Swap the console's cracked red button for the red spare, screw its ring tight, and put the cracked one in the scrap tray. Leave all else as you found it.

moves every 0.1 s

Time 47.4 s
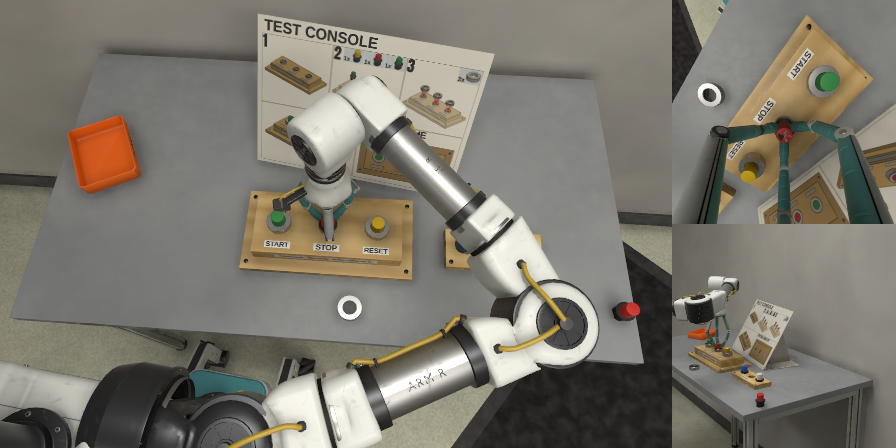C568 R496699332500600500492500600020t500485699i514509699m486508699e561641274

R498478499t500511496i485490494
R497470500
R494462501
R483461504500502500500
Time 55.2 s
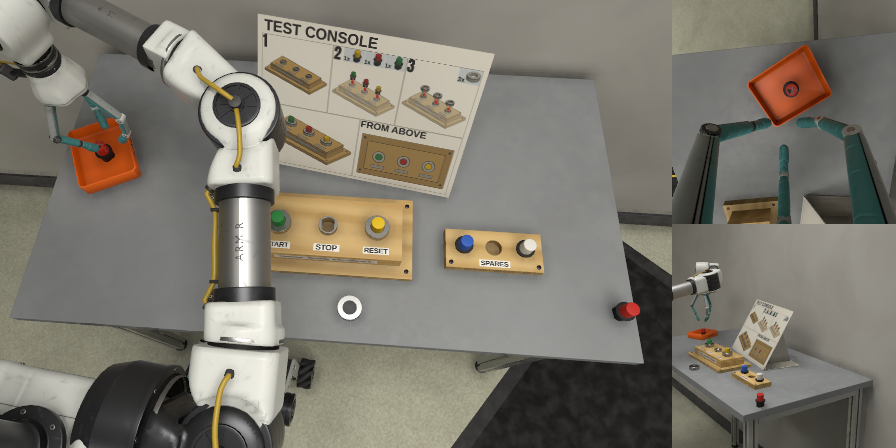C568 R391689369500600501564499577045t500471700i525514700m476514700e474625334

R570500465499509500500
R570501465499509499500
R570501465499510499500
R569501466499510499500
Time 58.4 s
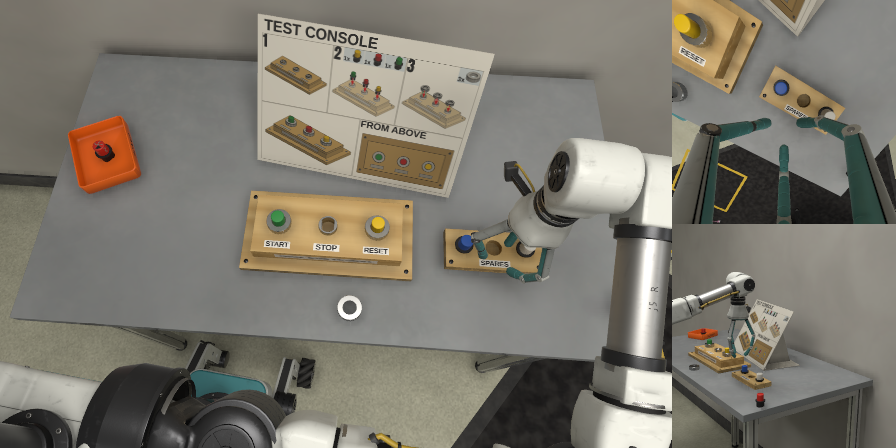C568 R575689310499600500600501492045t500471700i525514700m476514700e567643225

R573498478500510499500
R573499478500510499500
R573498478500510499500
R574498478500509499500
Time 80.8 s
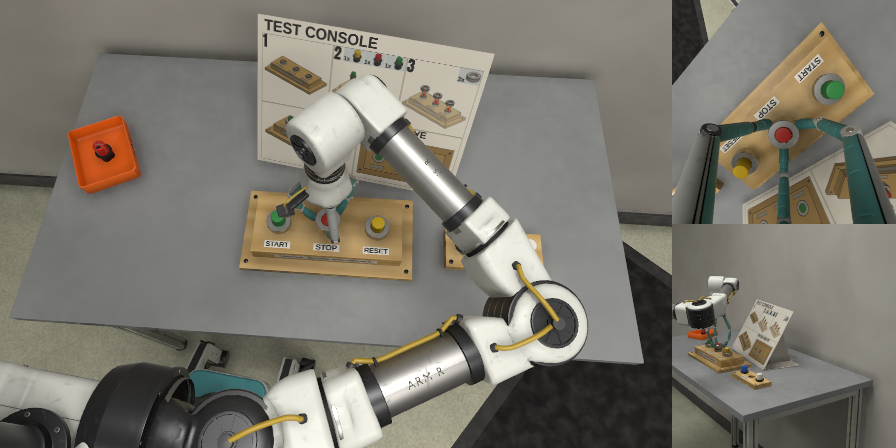C568 R496699332499600500477500597042t500473699i522513699m475515699e561646275

R499507499
R499507500
R498506500
R498504499500502500500
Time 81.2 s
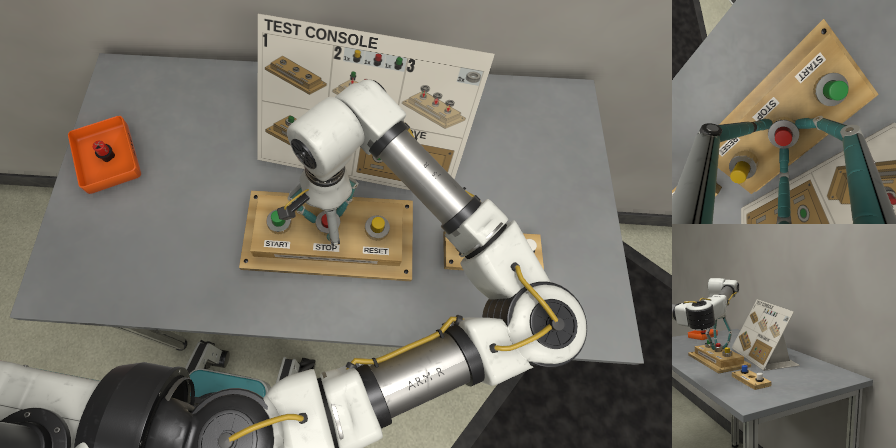C568 R496702332500600500477500597042t500473699i523513699m475515699e561647275

R499502499500511499500t499513497m519487493
R499500500500524499500t499513497i485493496m518488494
R499500500500541500500
R499500500500555500500
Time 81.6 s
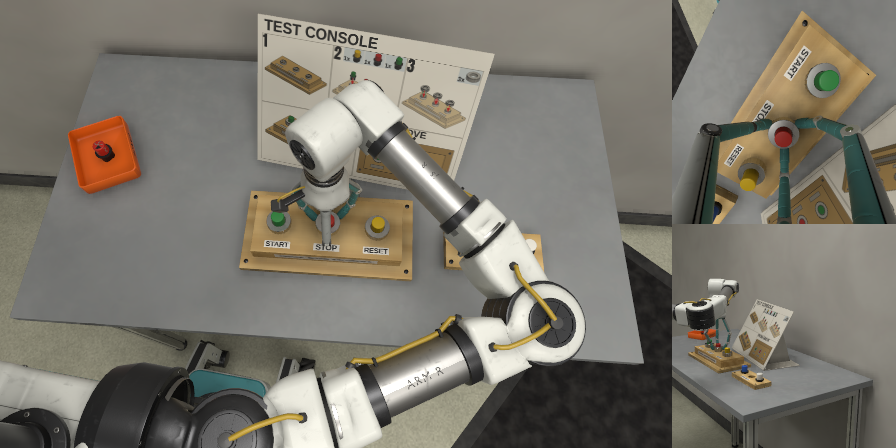C568 R496702332500600500504500600042t500473699i523513699m476515699e561647275

R499500499500565500500
R499500499500570500500e501498497
R499500499500572500500t499512497m517486494
R499500499500572500500
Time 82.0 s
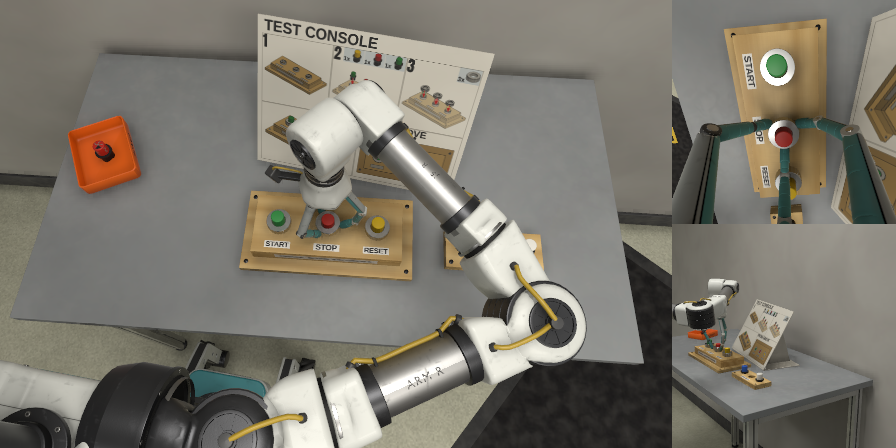C568 R496702332500600500570500572042t500473699i523513699m476515699e561647275

R499500499500572500500
R499500498500572500500
R499500498500572500500e501498496
R498500498500572500500
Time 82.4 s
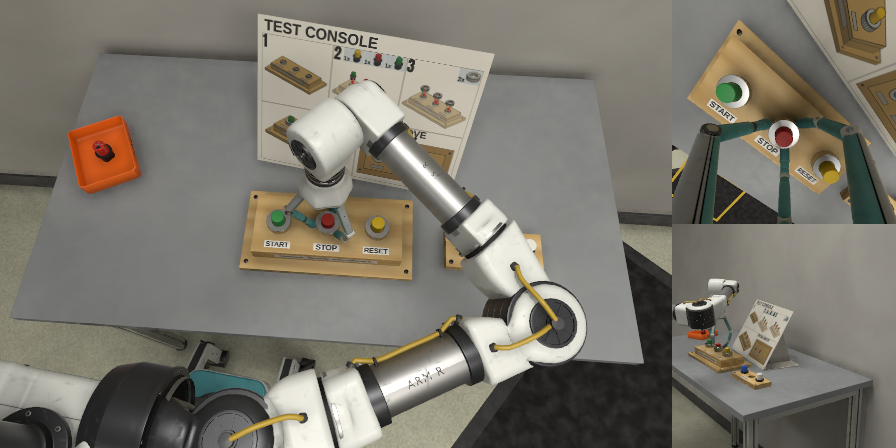C568 R496703332500600500600500503042t500473699i523513699m476515699e561647275

R498500498500572500500t499512497i484495496m516486494
R498500498500572500500
R498500498500572500500
R498500498500572500500e501499497
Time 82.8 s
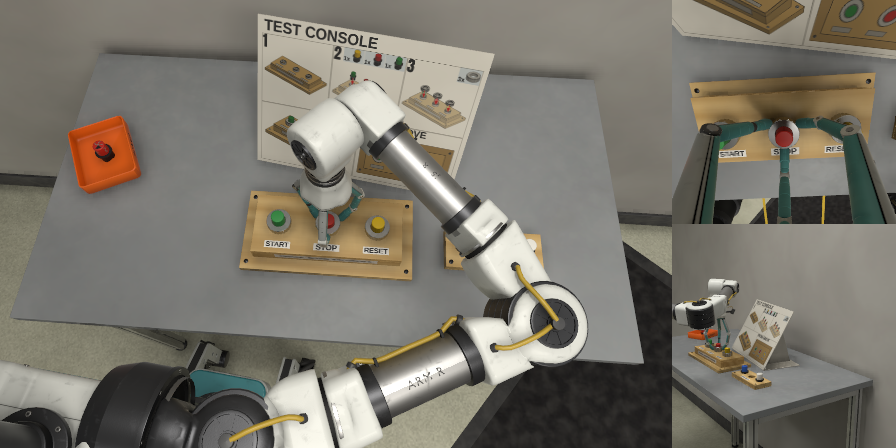C568 R496703332500600500574500433042t500473699i523513700m476515699e561646275

R497500498500572500500
R497500498500572500500
R497500498500572500500
R497500499500572500500
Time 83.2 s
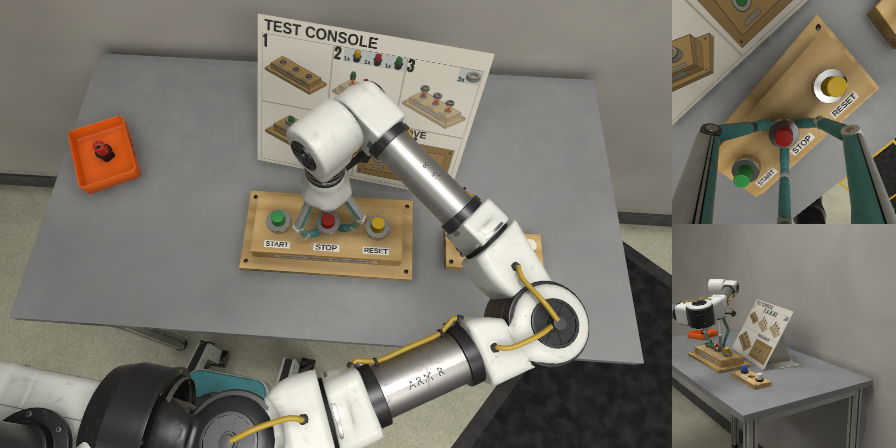C568 R496703332500600500506500400042t500473699i523513700m476515699e561646275

R497500499500572501500t499512497m516485494e501498496
R497500499500572501500
R497500499500572501500
R497500499500572500500
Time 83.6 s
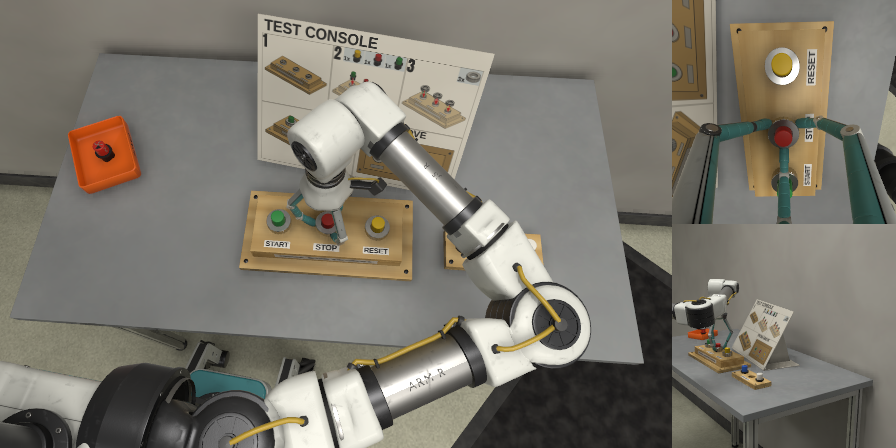C568 R496703332500600500435500424042t500472699i523513700m476514699e561645274

R497500500500572500500
R497500500500572500500e502499496
R497500500500572500500
R498500500500571500500
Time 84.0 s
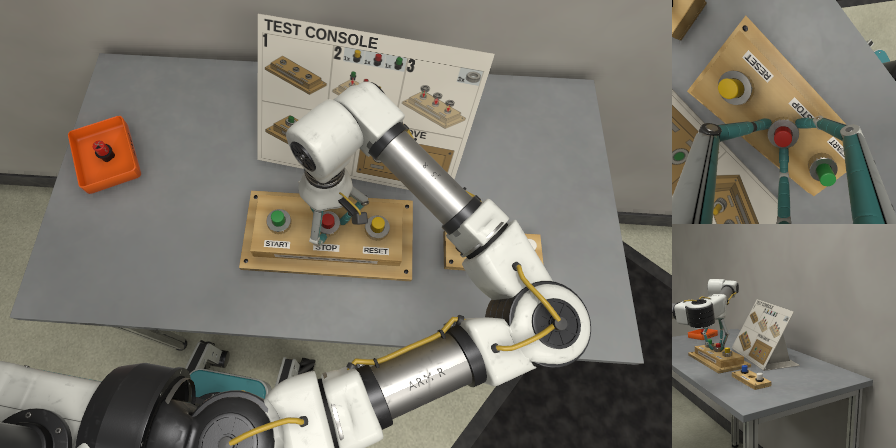C568 R496703331500600500400500490042t500472699i523513699m476514699e561645274

R498500500500566500500
R498500500500558500500
R498500500500540500500
R499500500500523500500
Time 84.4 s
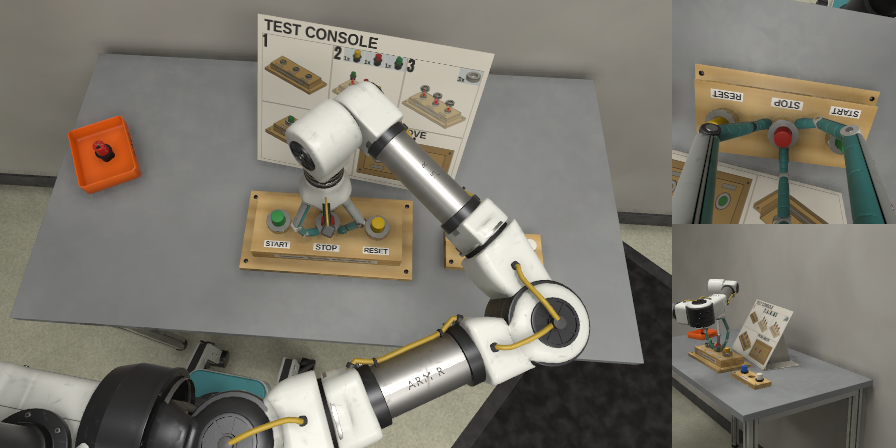C568 R496703331500600500411500546042t500472699i523513699m475514699e561645275

hold
R499500500
hold
hold
R499499500500499500500t499510498i489497497m512489496
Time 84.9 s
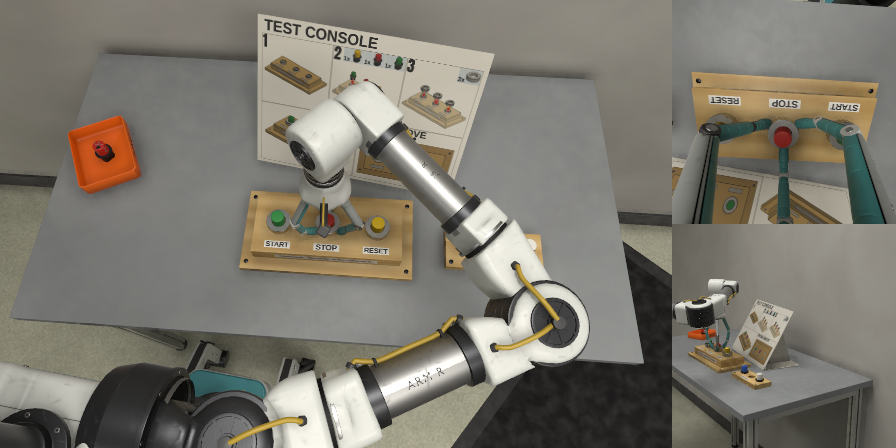C568 R496703331500600500414500551042t500472699i523513699m475514699e561645275

R500499500500497500500t500503499i496499499m504496499
R500499500500495500500t500499500i501500500m499500500
R500498500500490500500t500499500i501500500m499501500
R500498500500479500500t500498500i501501500m498501500
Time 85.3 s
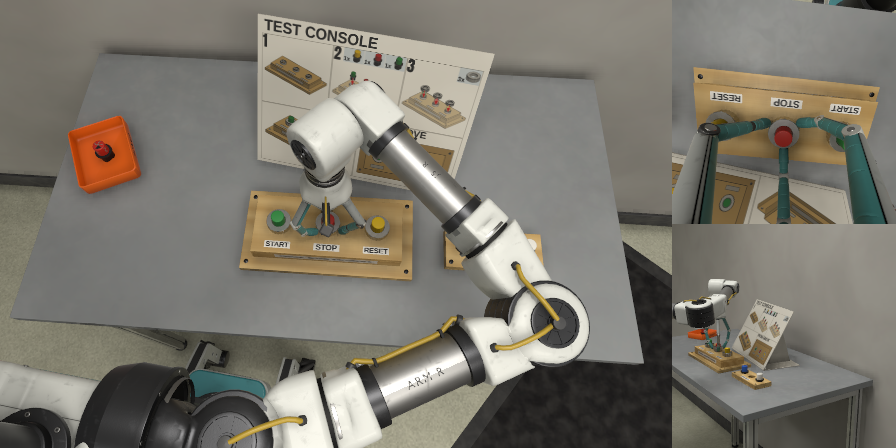C568 R496703332500600500411500545046t500471699i525514700m474515699e561645274

R499498499500464500500t500498500i501501500m498501500e502499496
R499499499500449500500t500494500i506503500m495503500
R499499499501438500500i507504500m497502500
R499499499501432500500i505503500
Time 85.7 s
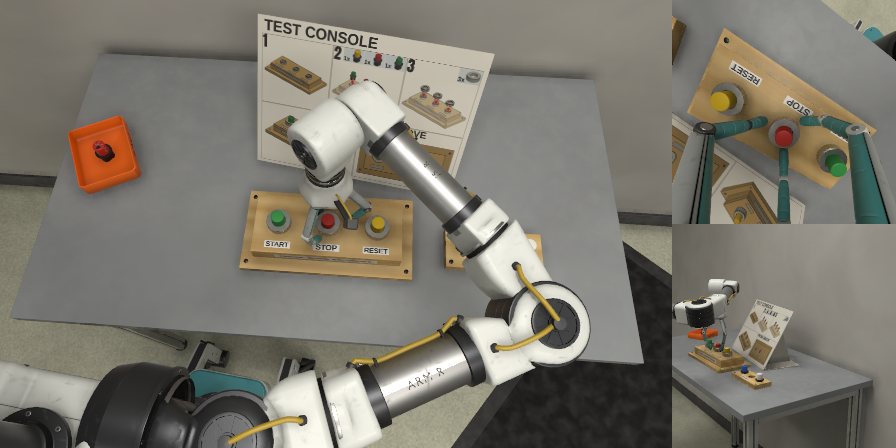C568 R496703332500600500400500493058t500465699i531518700m470517699e561645274

R499499499500429500500m499501501e501500497
R498498499500427500500
R498499499500427500500
R498499500500427500500
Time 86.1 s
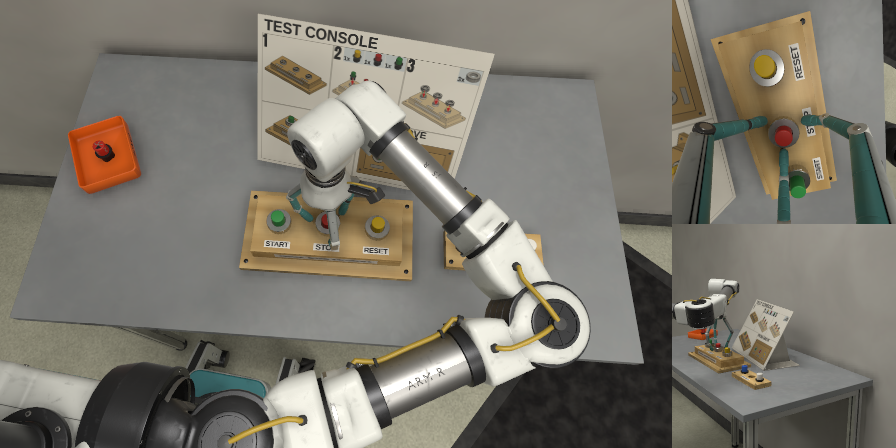C568 R496703332500600500433500426059t500464699i531518700m469518700e561645274

R499499499500427500500
R499499499500426500500e501500497
R499499499500426500500
R499498499500426500500
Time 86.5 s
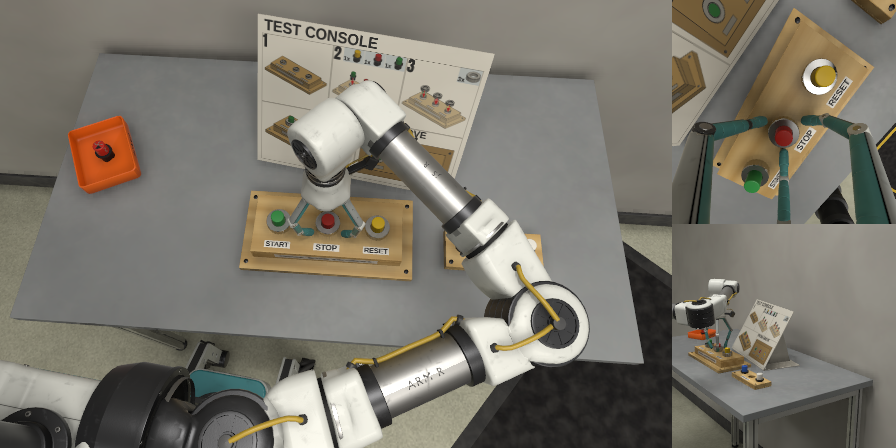C568 R496703332500600500506500400059t500464699i531518700m469518700e561646274

R499499499500427500500
R499499499500427500500
R499499499501427500500
R498498499501427500500e501501497
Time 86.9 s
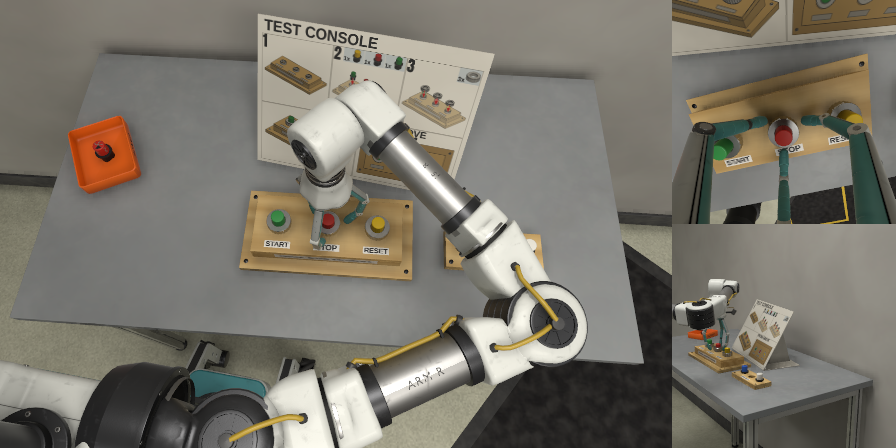C568 R496703332500600500575500433059t500464699i531518700m469518700e561647275

R498499499500426500500
R499499500500426500500
R499499500500426500500e501500497
R499498500500427500500
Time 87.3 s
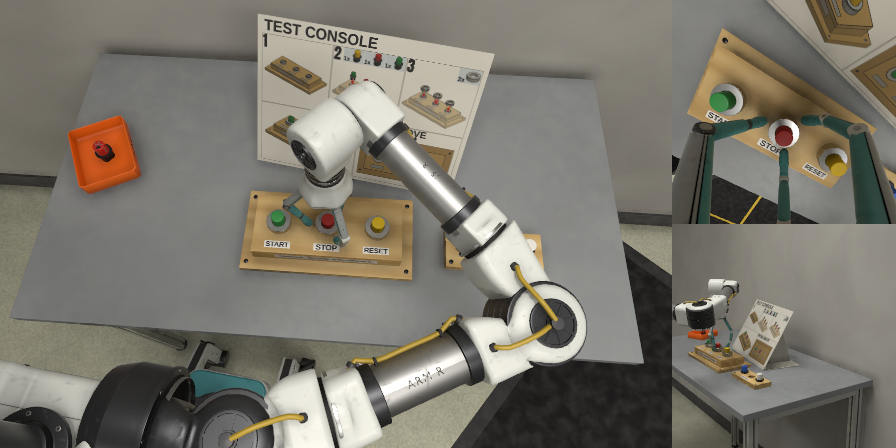C568 R496703332500600500600500506059t500464699i531518700m469518700e561647275

R499499499500427500500
R499499499500427500500
R499499499500427500500e501500496
R499499499500427500500
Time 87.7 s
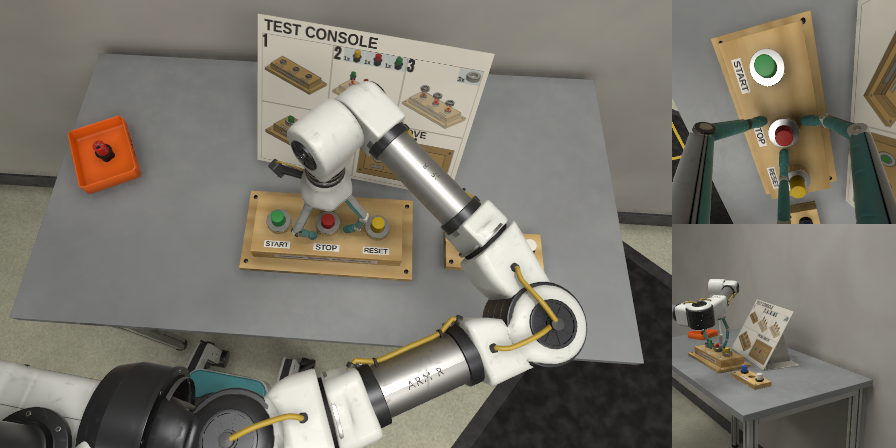C568 R496703332500600500567500575059t500464699i531518700m469518700e561647274

R498499499500427500500
R498499499500426500500
R499499499500427500500
R499498500500433500500
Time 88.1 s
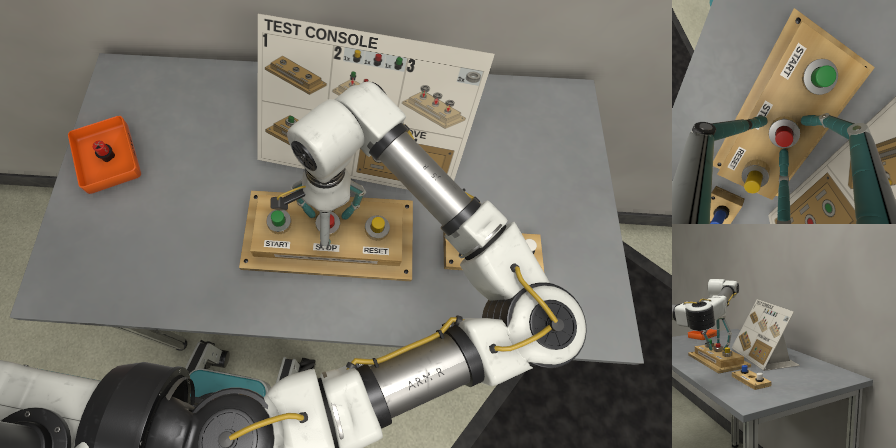C568 R496703332500600500495500600059t500464699i531518700m469518700e561647274

R499498500500442500500e502499496
R499499500500460500500
R499499499500477500500
hold
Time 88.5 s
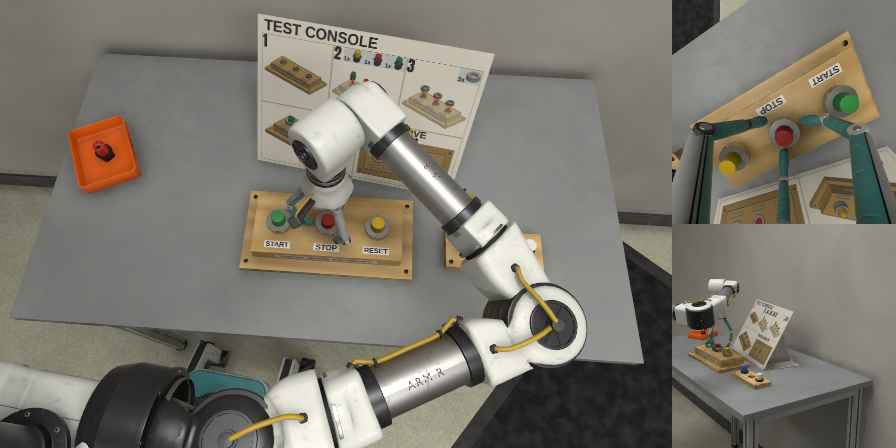C568 R496703332500600500454500589059t500464699i531518700m469518700e561647274

hold
hold
hold
R498499499500501500500t500502501i497498500m503498500
R498499499500503500500t500507501i493496500m508496500
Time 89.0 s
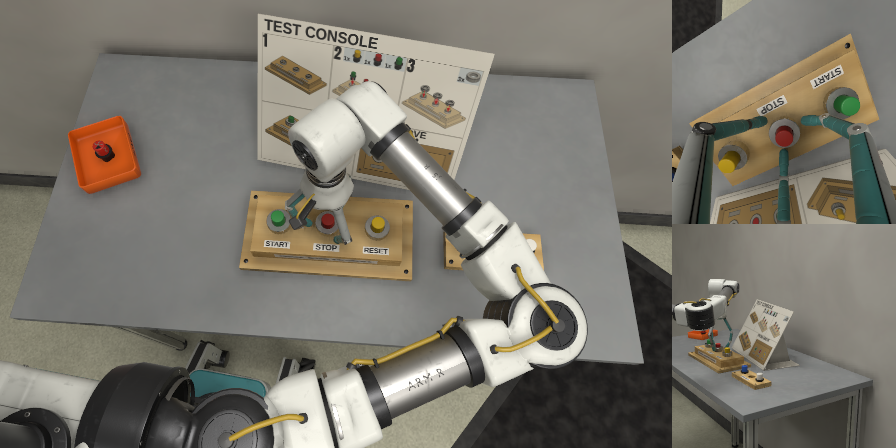C568 R496703332500600500452500588058t500465699i531518700m469517700e561647274

R498499499500505500500t500511501i490494500m510495500
R498499500500509499500t500509498i488493497m512493497
R499499500500521499500t500520493i474485490m526485490
R499499500500535500500t500532488i460477482m541476481
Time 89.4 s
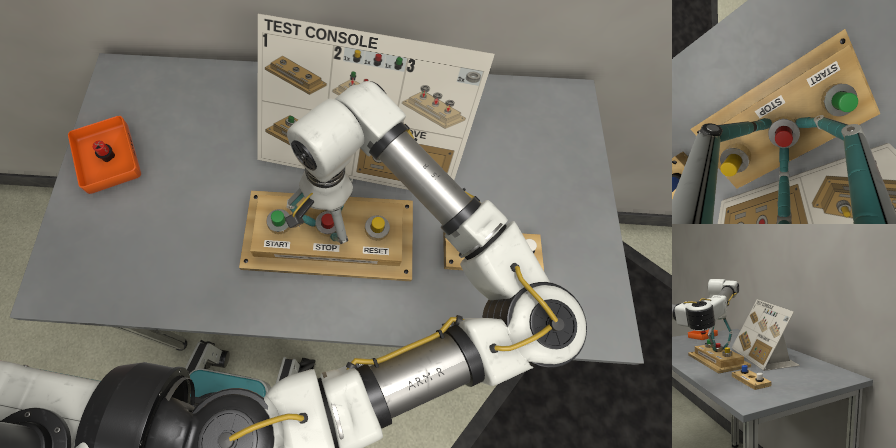C568 R496703332500600500461500592042t500473699i524513699m476514699e561647275

R499498499500551500500t500534487i457477480m543475479
R499498499500562500500m541474480
R498498499500569500500t500532488i456478480
R498498500500572500500m540473480e501497497
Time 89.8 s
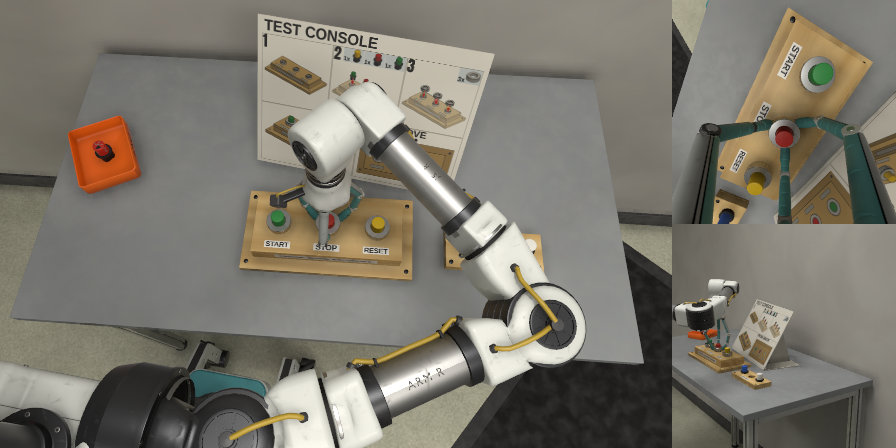C568 R496703332500600500519500598040t500474698i524512699m478515699e561648274

R499498500500573500500
R499498500500573500500
R499498499500573500500
R499498499500573500500
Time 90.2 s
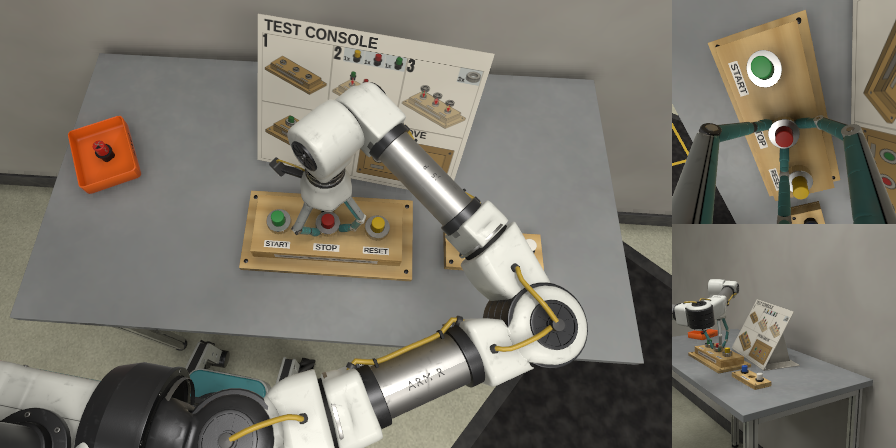C568 R496703332500600500582500557040t500474698i523513699m477514699e561647274

R499498499500574500500
R499498499500574500500e501497497
R499498499500574500500
R499498499500573500500
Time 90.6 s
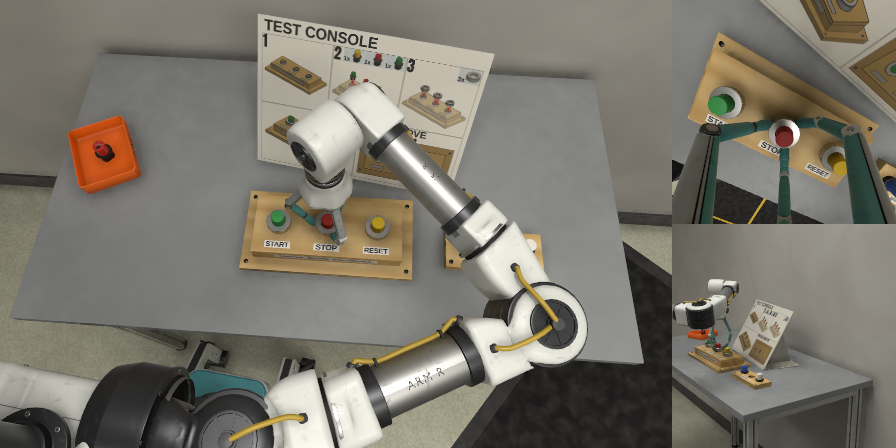C568 R496703332500600500598500482040t500474698i523513699m477514699e561646274

R499498499500573500500
R499498499500573500500
R499498499500574500500e501498497
R499498499500574500500i456479480m541473480
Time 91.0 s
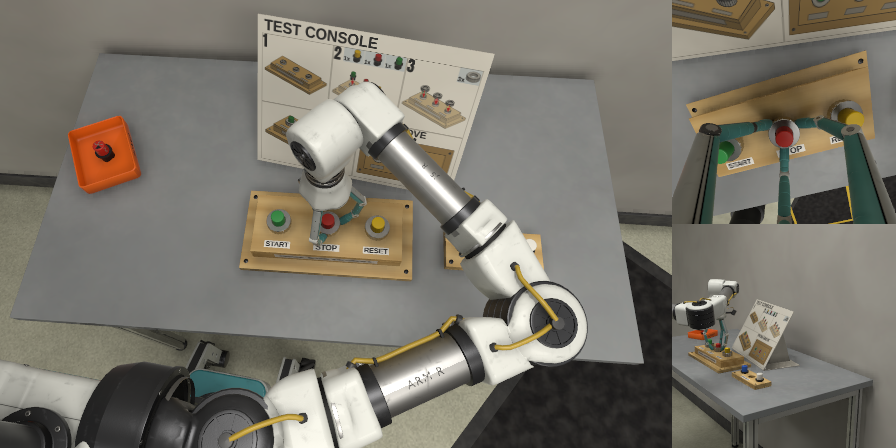C568 R496703332500600500557500418040t500474698i523513699m477514699e561646274

R499498499500574500500
R499498499500573500500
R499498499500573500500
R498498499500573500500e502498496
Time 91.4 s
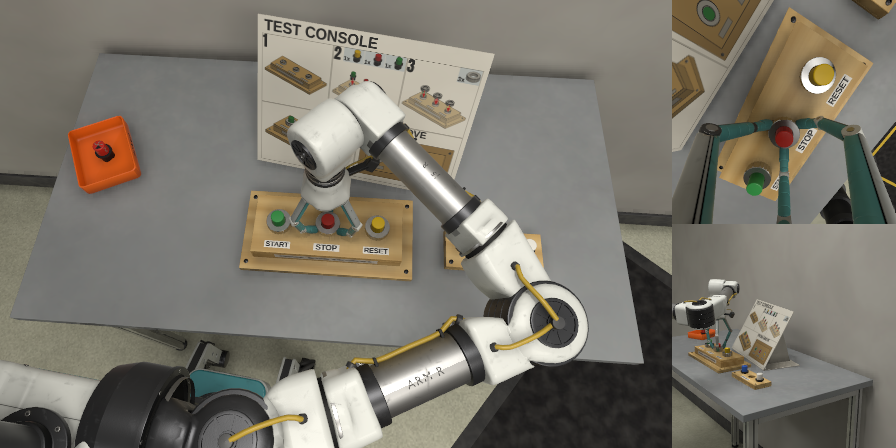C568 R496703332500600500482500402040t500474698i523514699m477514699e561646274

R498498499500574500500
R498498499500574500500
R498498499500574500500
R498498499500573500500
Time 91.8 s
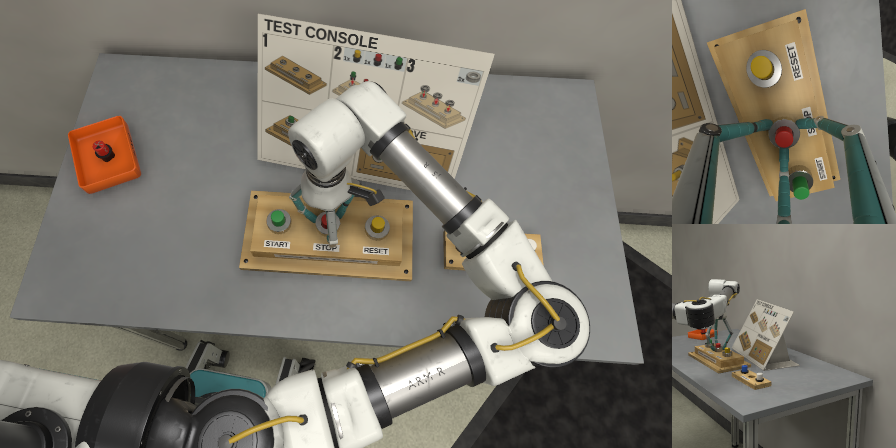C568 R496703332500600499418499443040t500474698i523514699m477514699e561646274

R498498499500573499500e502497496
R498498499500572499500
R498498499500567499500
R498498499500559500500t500531489i457478479m542473479
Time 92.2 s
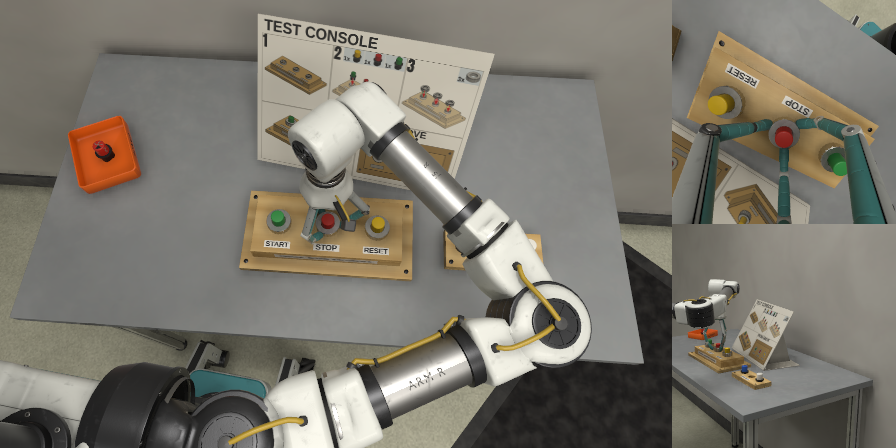C568 R496703332500600500401500516040t500474698i523514699m477514699e561645274

R498498499500541500500
hold
hold
hold
